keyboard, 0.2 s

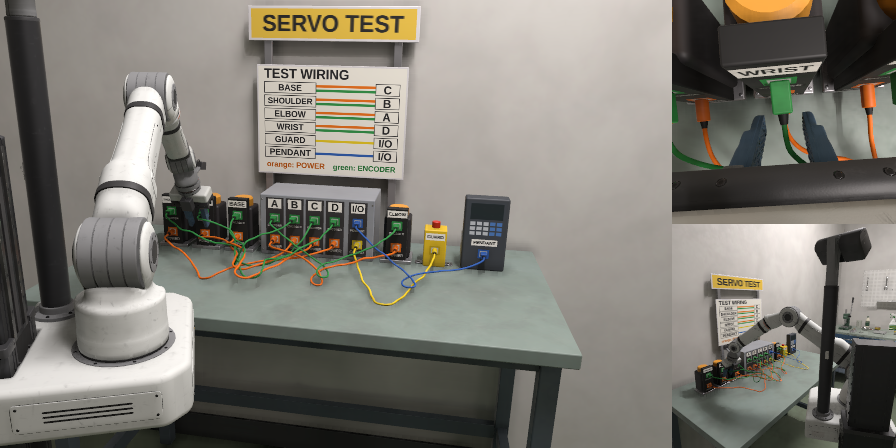R -395 458 1624, 8 90 43, 98 0 -18, 36. Base. Camera 557, 1 27 96, 100 -2 0

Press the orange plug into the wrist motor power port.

-
